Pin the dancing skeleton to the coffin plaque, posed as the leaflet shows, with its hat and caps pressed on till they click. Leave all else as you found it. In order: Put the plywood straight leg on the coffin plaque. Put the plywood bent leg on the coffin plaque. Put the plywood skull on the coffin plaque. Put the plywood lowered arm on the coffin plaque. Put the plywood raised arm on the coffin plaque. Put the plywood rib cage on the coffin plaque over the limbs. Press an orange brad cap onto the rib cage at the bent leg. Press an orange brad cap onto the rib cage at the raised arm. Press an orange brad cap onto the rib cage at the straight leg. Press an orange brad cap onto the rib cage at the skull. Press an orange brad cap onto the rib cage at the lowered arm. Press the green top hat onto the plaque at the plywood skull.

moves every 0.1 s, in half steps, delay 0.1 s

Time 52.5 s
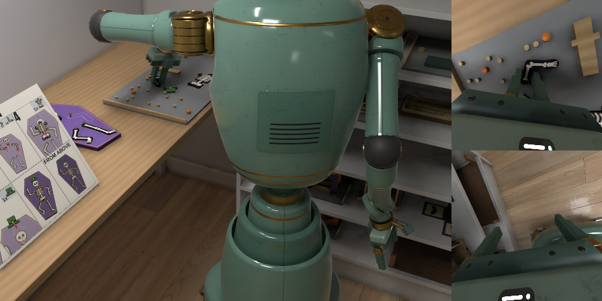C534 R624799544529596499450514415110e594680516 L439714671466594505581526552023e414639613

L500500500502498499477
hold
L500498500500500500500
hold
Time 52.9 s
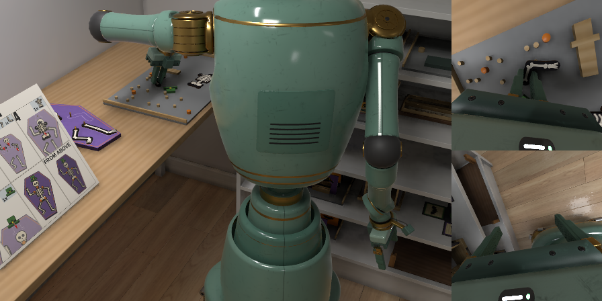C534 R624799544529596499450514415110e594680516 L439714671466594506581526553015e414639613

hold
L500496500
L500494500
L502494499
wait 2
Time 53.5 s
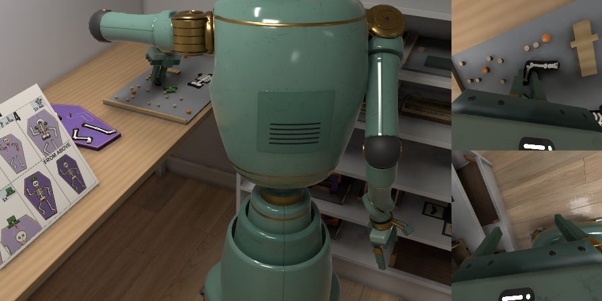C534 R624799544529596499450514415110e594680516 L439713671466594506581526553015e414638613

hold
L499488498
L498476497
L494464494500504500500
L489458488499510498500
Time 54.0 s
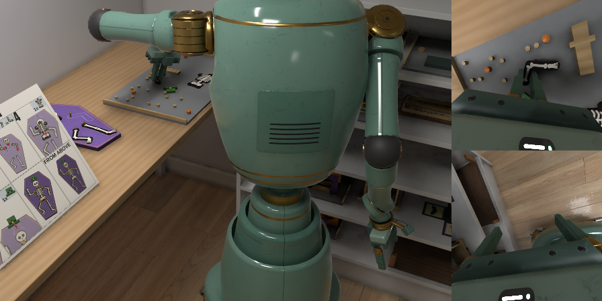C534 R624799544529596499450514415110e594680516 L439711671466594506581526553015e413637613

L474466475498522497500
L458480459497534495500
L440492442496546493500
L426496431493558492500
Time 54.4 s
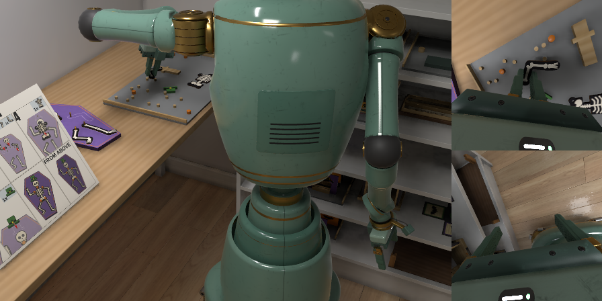C534 R624799544529596499450514415110e594680516 L433704666470595510589524539015e408634603

L419498422491564492500
L417498419491568492500
L417500419492570493500
L414500418490570494500e499480393
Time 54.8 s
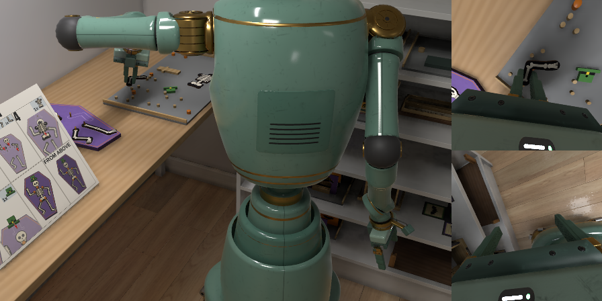C534 R624799544529596499450514415110e594680516 L417704650482597516598519495015e400630577

L415500415486568496500e507484404
L417500416487568498500e511490422
L416502417488568500500e512492433
L417502423489566501500
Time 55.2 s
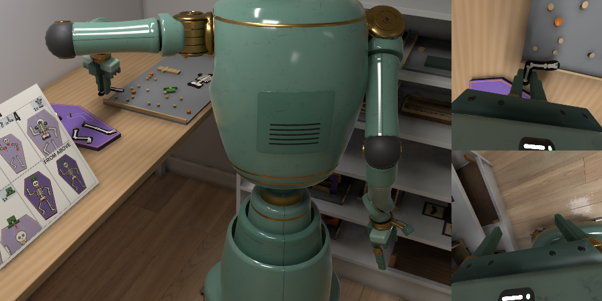C534 R624799544529596499450514415110e594680516 L399704632493599514584514447015e401626556

L429504432489558501500
L445502444490548503500
L462504462495534503500
L477508476497520502500
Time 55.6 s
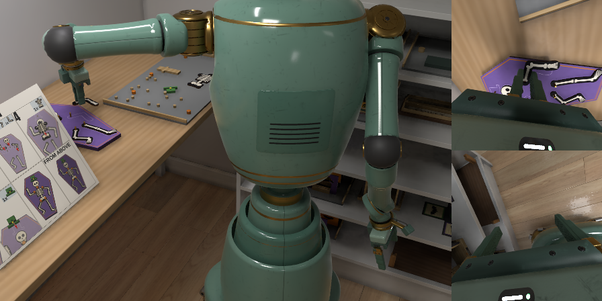C534 R624799544529596499450514415110e594680516 L383705618497600509554509417015e404625547

L490516490
L496520498
L499514503501502502500
L501506502
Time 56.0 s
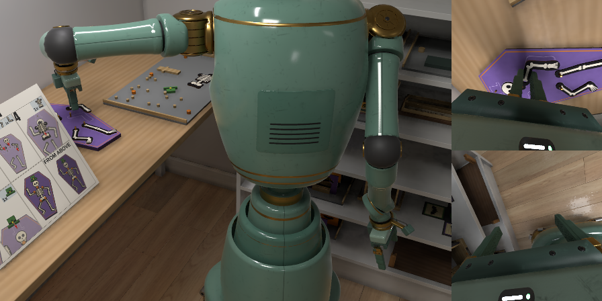C534 R624799544529596499450514415110e594680516 L380708614498600508547508412015e404625547

L502502499500500500500
hold
L500500500
hold
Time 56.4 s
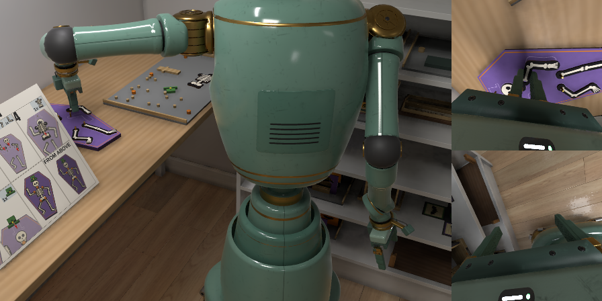C534 R624799544529596499450514415110e594680516 L380709615497600508546508412015e403625547

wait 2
L500502500500502500500
L501506502
L501510502
L501510502
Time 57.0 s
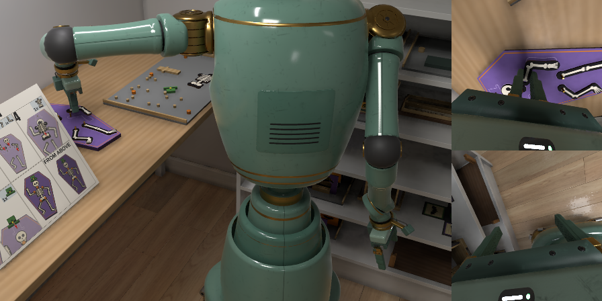C534 R624799544529596499450514415110e594680516 L380710615497600508545508411015e403625548

L500510500
L500510500
L500500500
hold
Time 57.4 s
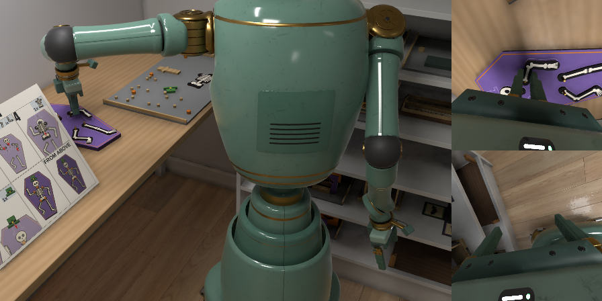C534 R624799544529596499450514415110e594680516 L380712615497600508545508411015e403626549

hold
hold
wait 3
L500502500497500499500
L502506499
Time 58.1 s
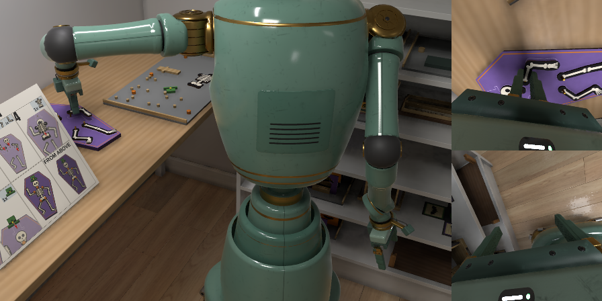C534 R624799544529596499450514415110e594680516 L380711615497600508545508411015e403625548

L500510500
L499510498
L500510500
L501510502
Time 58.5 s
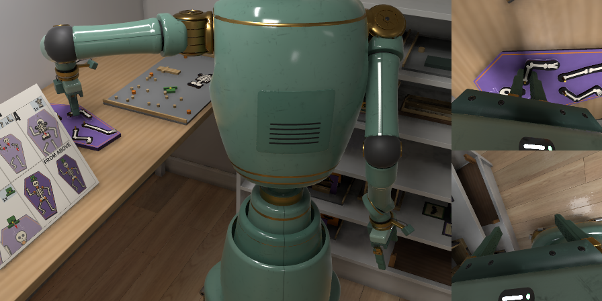C534 R624799544529596499450514415110e594680516 L380713615498600507546507411015e403626550

hold
L500502500500500500514
L500500500500500500508
hold
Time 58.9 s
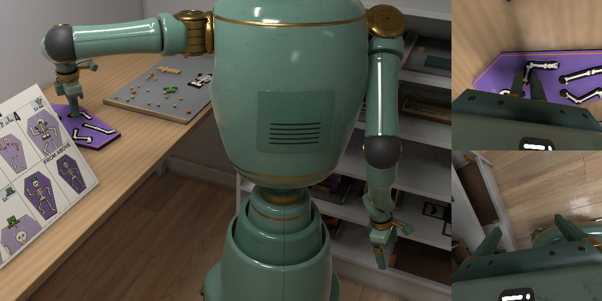C534 R624799544529596499450514415110e594680516 L380714615498600507546507411017e403626550

hold
hold
hold
L502488499
L502476499
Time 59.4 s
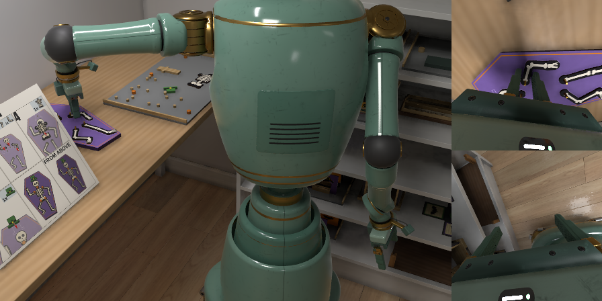C534 R624799544529596499450514415110e594680516 L380714615498600507546507411023e403626551

L506460503
L512450509500502500500
L532462523500504500500
L552480539499508498500
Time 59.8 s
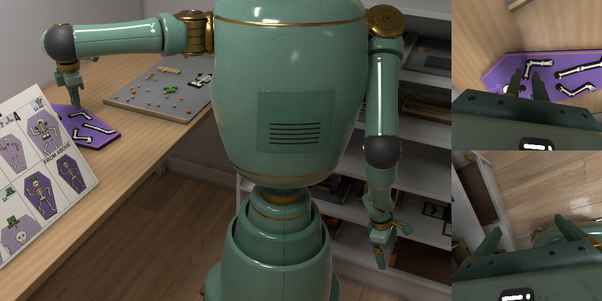C534 R624799544529596499450514415110e594680516 L382705616497600507545507411023e403624548

L577494555497510499500
L593498567497512499500
L602500573500514500500
L606502578499516498500
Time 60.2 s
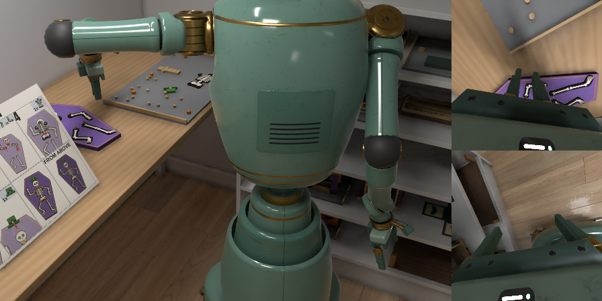C534 R624799544529596499450514415110e594680516 L399704628498600506538506408023e402624556

L606502578497516499500
L608502577497514499500
L606500578499514498500
L605500579499514498500e514518605
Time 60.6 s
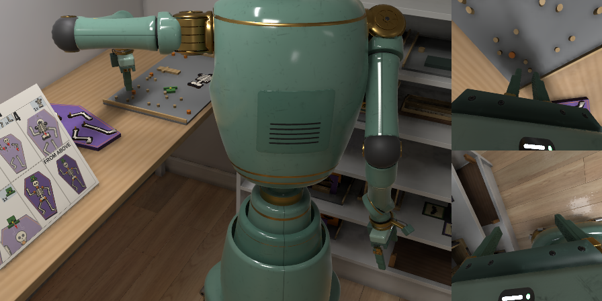C534 R624799544529596499450514415110e594680516 L422705645499600504527504404023e400629574

L602500578500514500500
L602498578500516500500
L604500574499516498500
L603498572500514500500
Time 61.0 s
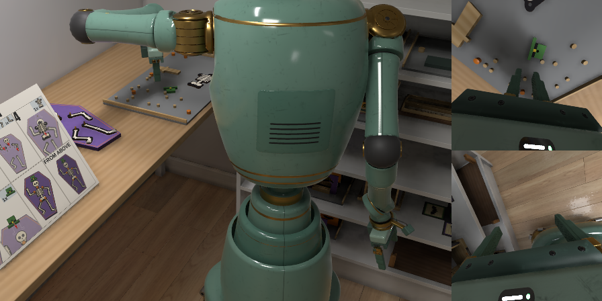C534 R624799544529596499450514415110e594680516 L444705661500600503516503401023e405633597

L606498573500514500500
L610498576500514500500e573504604
L610498576500514500500
L608496577500516500500
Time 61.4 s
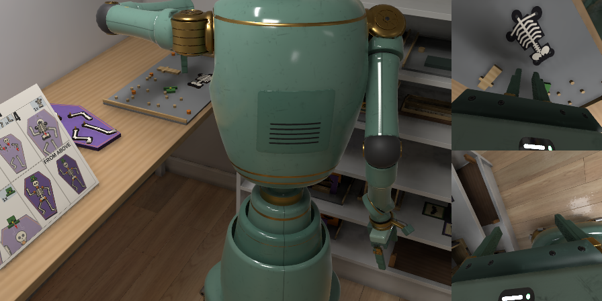C534 R624799544529596499450514415110e594680516 L466705677500600502506502400023e418635620

L605494576500516500500
L600494574500514500500
L588496565500512500500
L572502553502510499500
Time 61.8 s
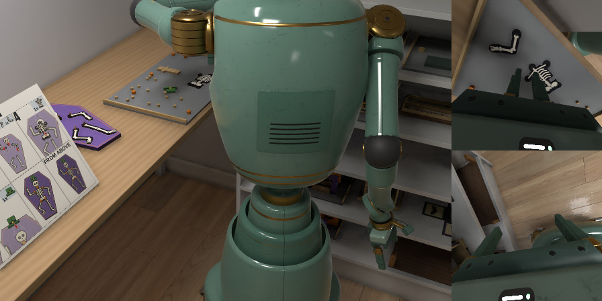C534 R624799544529596499450514415110e594680516 L489704693500600501495501400023e440636638

L549514537502506499500
L527524524502504499500
L511528512
L500526504
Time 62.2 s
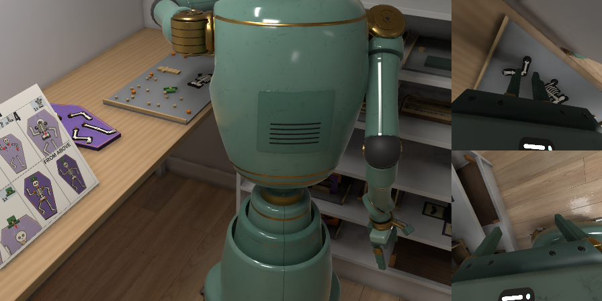C534 R624799544529596499450514415110e594680516 L498707700500600500491500400023e454639644

L497516502
L497508499
L499504498
hold
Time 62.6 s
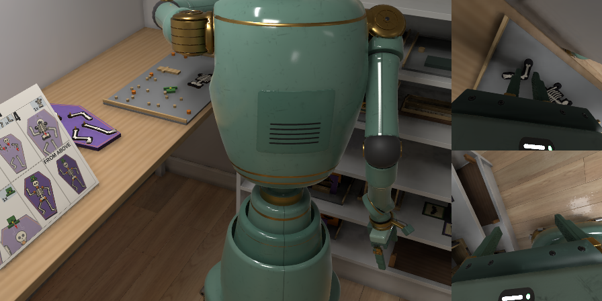C534 R624799544529596499450514415110e594680516 L498711700500600501491501400023e455641644

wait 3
L500502500
L500506500
L500510500
L500510500
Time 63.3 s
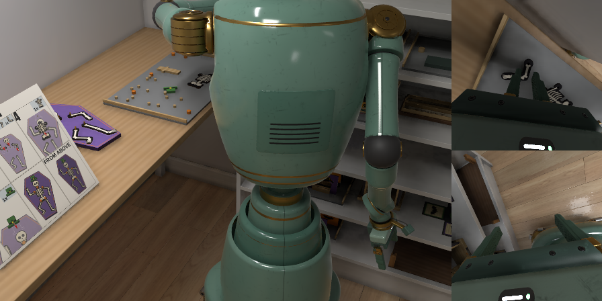C534 R624799544529596499450514415110e594680516 L498711700500600501491501400023e455642644

L500510500
L499510498
L499512498
L499512498
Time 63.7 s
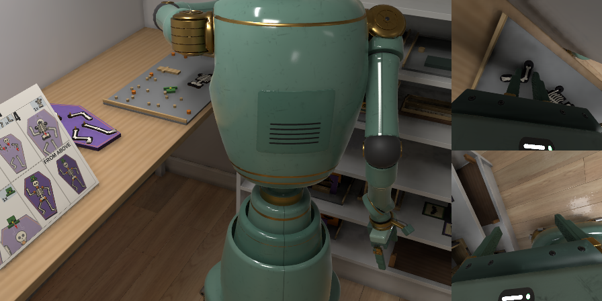C534 R624799544529596499450514415110e594680516 L498714700500600501491501400023e456643643

L500508500
L501504502
hold
L502500499
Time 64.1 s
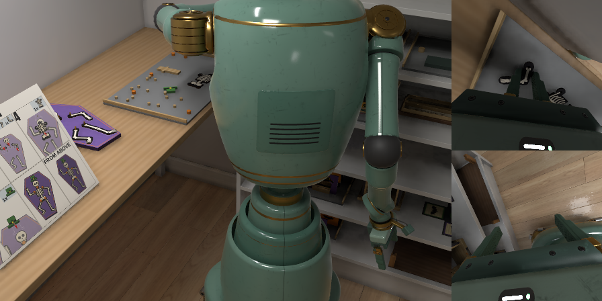C534 R624799544529596499450514415110e594680516 L498716700500600501491501400023e456644643

L502500499500500500477
hold
hold
hold
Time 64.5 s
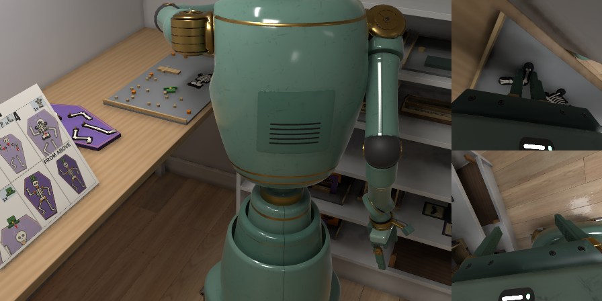C534 R624799544529596499450514415110e594680516 L498716700500600501491501400015e457645643

hold
L499496498
L500492500
L500492500
L500496500
hold
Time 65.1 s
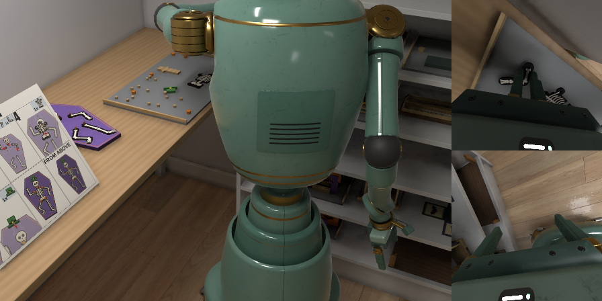C534 R624799544529596499450514415110e594680516 L498715700500600501491501400015e456644643

hold
L500490500
L499478498
L495460496
L488450491500498500500
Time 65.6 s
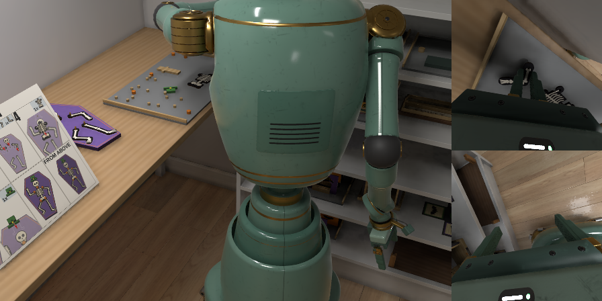C534 R624799544529596499450514415110e594680516 L498713700500600501491501400015e456643643

L472458479500494500500
L455474466498492501500e442474480
L429488448498488501500
L411494436497484499500
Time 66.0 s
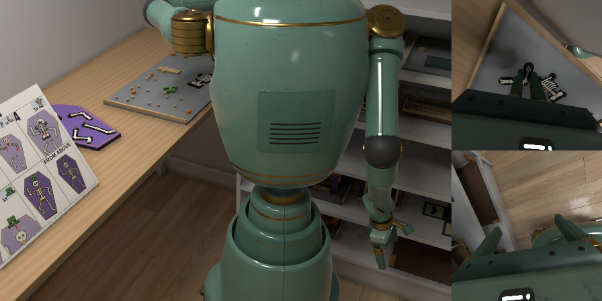C534 R624799544529596499450514415110e594680516 L492705696500600502494502400015e447638641

L402498425497480499500
L401500418497480499500
L402504417498480501500
L401506418498480501500
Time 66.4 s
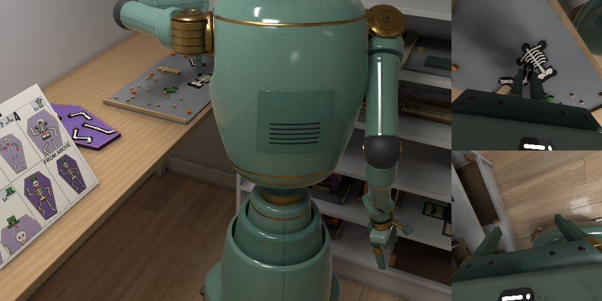C534 R624799544529596499450514415110e594680516 L473704681500600502507502400015e426635628

L401504419497480499500
L400500417497478499500
L401498418498480501500
L399500419498480501500
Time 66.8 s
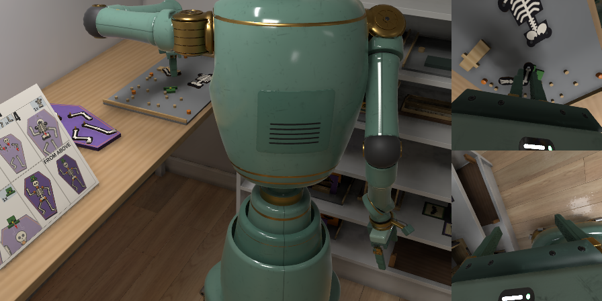C534 R624799544529596499450514415110e594680516 L452704664500600501522501403015e410634607

L401500418498480501500
L400500417498480501500
L397500416498480501500
L395500417500480500500
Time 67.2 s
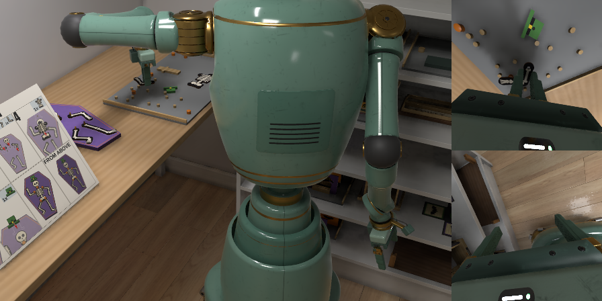C534 R624799544529596499450514415110e594680516 L431704647499600501536501407015e401631584

L396498419500480500500
L395498421498480501500e504484406
L399500419498480501500e510490416
L402500420500480500500e514492423
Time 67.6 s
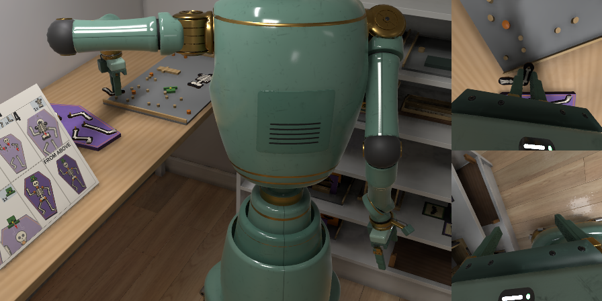C534 R624799544529596499450514415110e594680516 L409704630500600501550501413015e401626562

L400500421500480500500e515490434
L398500422498480501500e515494445
L401500423498480501500e513496458
L405500423498480501500e513498463
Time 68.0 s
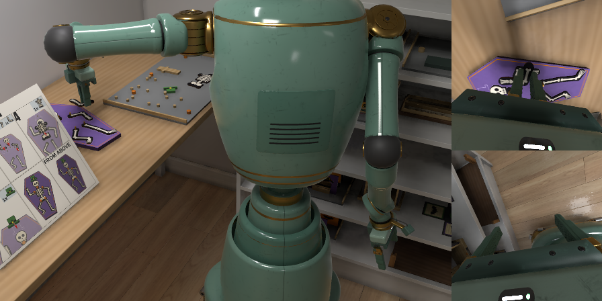C534 R624799544529596499450514415110e594680516 L387704613500600500562500421015e404625547

L415500431499482503500
L428498447501486502500
L451502466501490502500
L469510478
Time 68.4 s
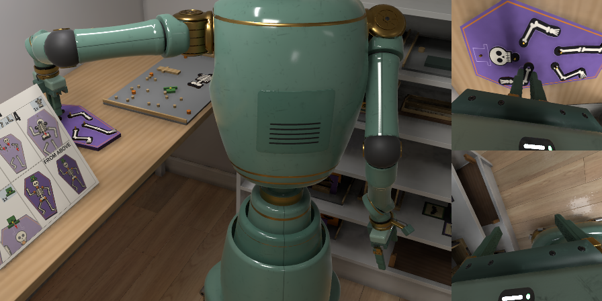C534 R624799544529596499450514415110e594680516 L369705599500600500571500430015e406625542

L487518489498498501500
L496520498
L500514500
L501508502
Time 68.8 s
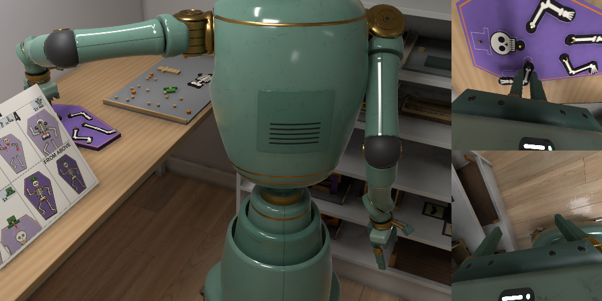C534 R624799544529596499450514415110e594680516 L365708596500600500573500432015e405625543

L501502502
hold
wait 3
L500502500
L501504502501500502500
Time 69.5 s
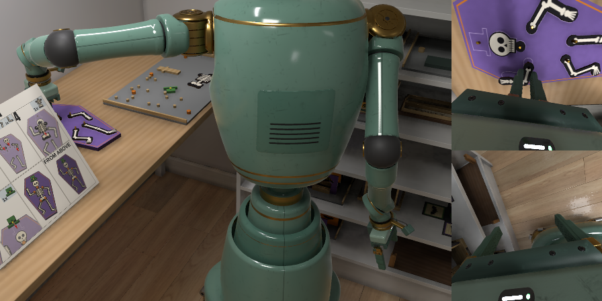C534 R624799544529596499450514415110e594680516 L365709596500600500573500432015e405626543

L499508503
L500510500
L500510500
L500508500
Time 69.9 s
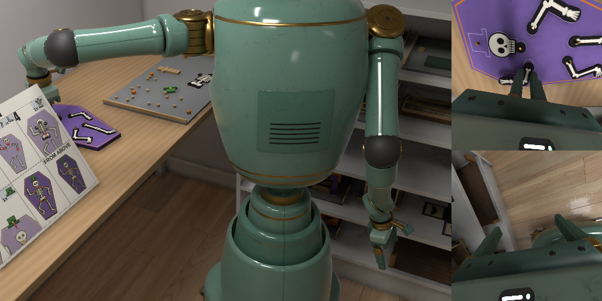C534 R624799544529596499450514415110e594680516 L365711596499600500573501432015e405626543

L501508502
L501510502
L500510500
L500510500
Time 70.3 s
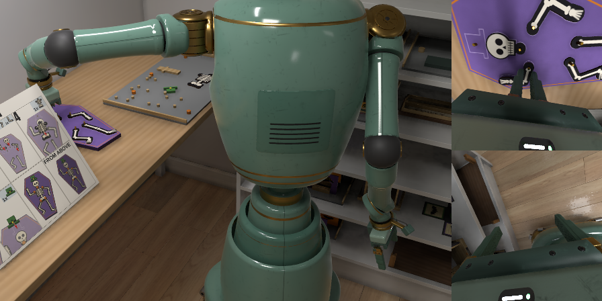C534 R624799544529596499450514415110e594680516 L365713596499600500573501432015e404626544

L500506500
L500502500e501510497
L500500500500500500515e501508497
L500500500502500499508
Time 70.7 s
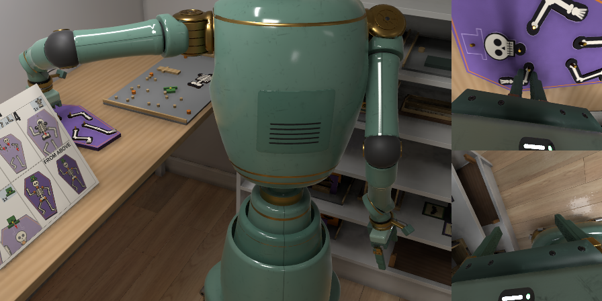C534 R624799544529596499450514415110e594680516 L365714596499600500573501432015e404627545

hold
hold
hold
hold
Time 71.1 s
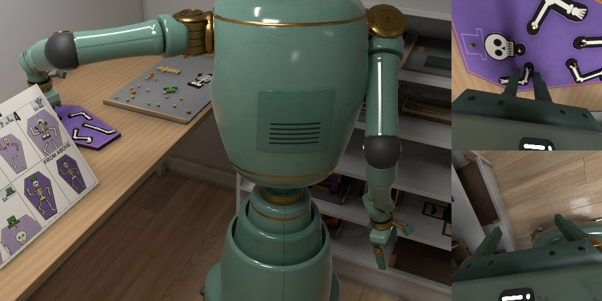C534 R624799544529596499450514415110e594680516 L365714597499600501573501432030e404628544

hold
hold
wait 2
L500488500
L500476500
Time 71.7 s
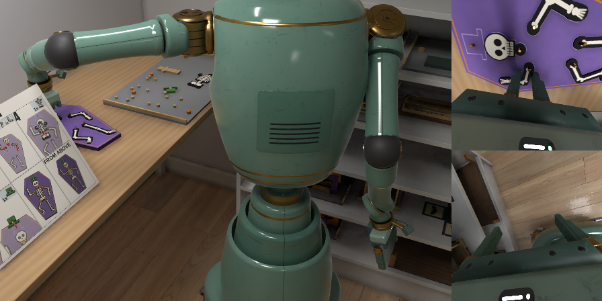C534 R624799544529596499450514415110e594680516 L365714596499600501573501432023e405628544

L505460501
L512454509500498500538
L529464523
L549480537
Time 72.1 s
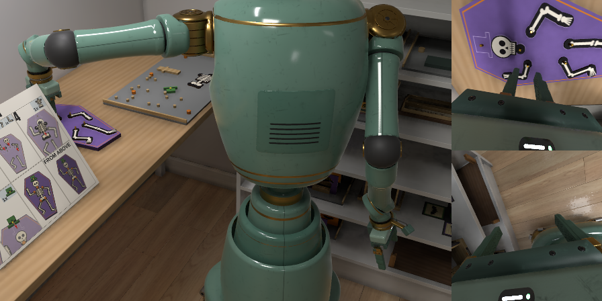C534 R624799544529596499450514415110e594680516 L367706598499600501574502432047e405625542

L571492552500498500500e495498512
L589498564e493500520
L600500570499498498500e489498534
L605500571499496498500e486500545
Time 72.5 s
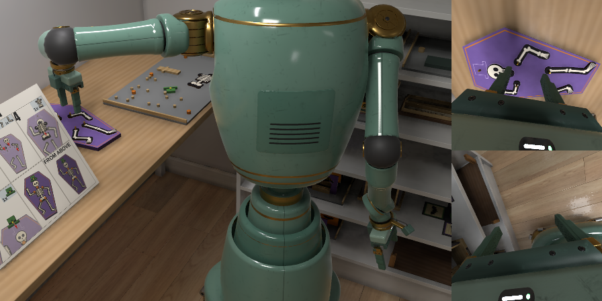C534 R624799544529596499450514415110e594680516 L383705609499600501574502433061e405624544

L605498571e486506547
L603498572500498500500
L603502575500498500500
L605504579499496498500
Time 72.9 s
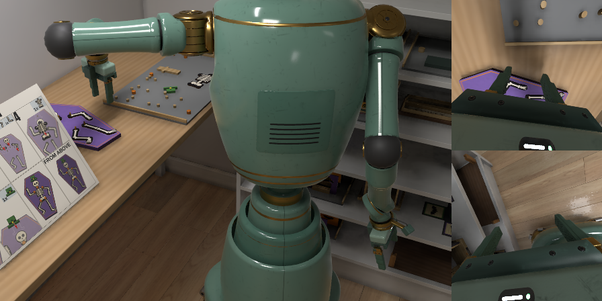C534 R624799544529596499450514415110e594680516 L405704625498600500576502435061e402625554

L605502579501496497500
L604500577
L602498573502498499500
L601494572500496500500
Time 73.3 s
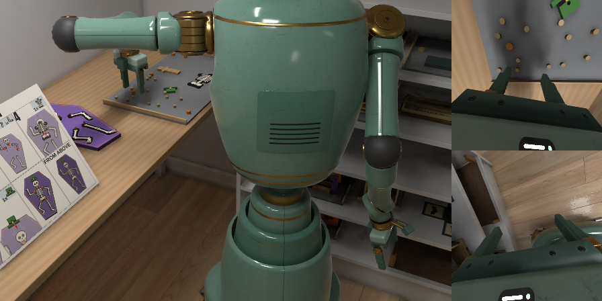C534 R624799544529596499450514415110e594680516 L427705641499600500577501437061e400629574

L600494574e523514609
L600496574500496500500
L602498573
L605502571502498499500
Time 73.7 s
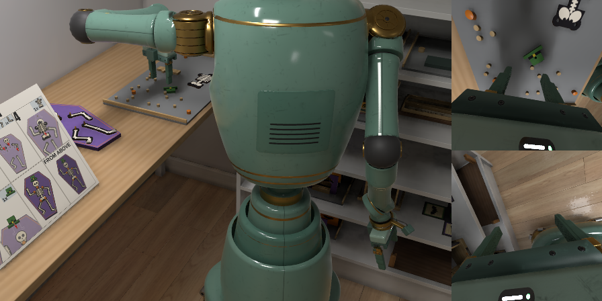C534 R624799544529596499450514415110e594680516 L448704657499600500579501439061e405633597

L605502571502498499500
L601502569502496499500
L587502561
L572506549
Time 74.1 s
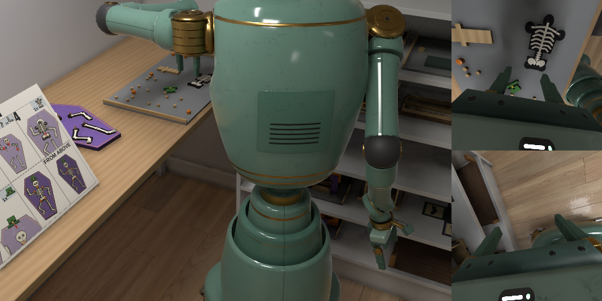C534 R624799544529596499450514415110e594680516 L470705671499600500580501441061e418635620

L549514534
L531524522502498499500
L512526509
L501522502
